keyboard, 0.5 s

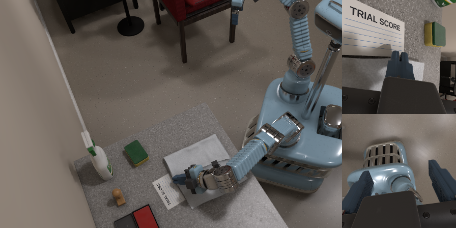R 215 1227 1363, 0 100 0, 34 0 94, 94. L -98 1243 511, -78 57 26, -24 -67 70, 2. Camera 2188, -8 84 54, 100 10 0

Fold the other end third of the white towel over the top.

L> d3 f5 w1
